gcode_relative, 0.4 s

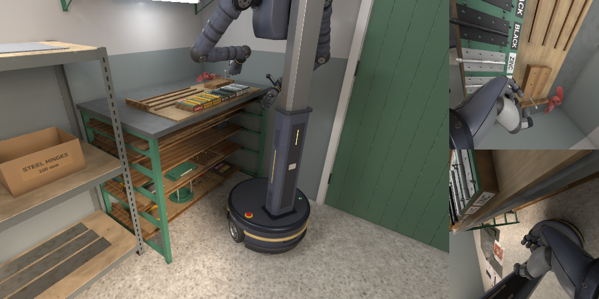R 264 -88 828, -74 66 -11, 47 39 -79, 45, tips 15 17 124, 21 77 125, 4 77 125, -12 78 122, -27 80 109. L 477 77 1022, 99 -12 -9, 6 -20 98, 14, tips 17 -27 106, 17 -67 107, 7 -44 74, -10 -40 66, -21 -39 60. Base. Camera -1069 830 1314, 80 -38 -46, -42 -91 1

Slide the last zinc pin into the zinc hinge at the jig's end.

T1 G91 G1 X0.0 Y0.0 Z0.0 A0.0 B0.0 C0.0 S45.3
T2 G91 G1 X43.0 Y4.3 Z-7.3 A30.6 B-6.2 C-11.7 S14.1
